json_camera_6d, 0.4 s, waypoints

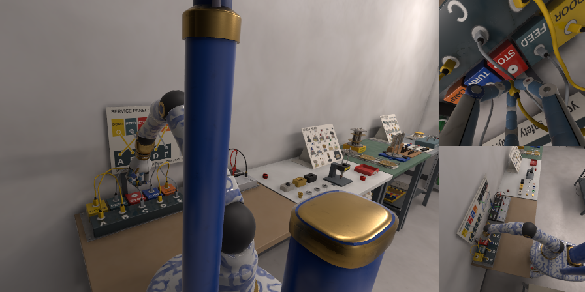R -363 162 1039, -31 80 51, -79 -52 32, 10, tips 0 -10 144, 13 6 145, -13 7 145. Base. Camera 611, 6 -95 -30
{"arm": {"position": [-0.363, 0.162, 1.039], "rotation": [-0.522, 0.305, -0.797, -0.793, -0.516, 0.323], "gripper": 0.010, "thumb": [0.000, -0.010, 0.144], "index": [0.013, 0.006, 0.145], "middle": [-0.013, 0.007, 0.145]}, "base": [0.000, 0.000, 0.000]}

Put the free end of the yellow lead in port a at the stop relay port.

{"arm": {"position": [-0.385, 0.189, 1.062], "rotation": [-0.570, 0.256, -0.781, -0.730, -0.594, 0.338], "gripper": 0.000, "thumb": [0.000, -0.004, 0.140], "index": [-0.001, -0.001, 0.137], "middle": [0.001, 0.000, 0.137]}, "base": [-0.001, 0.000, 0.000]}
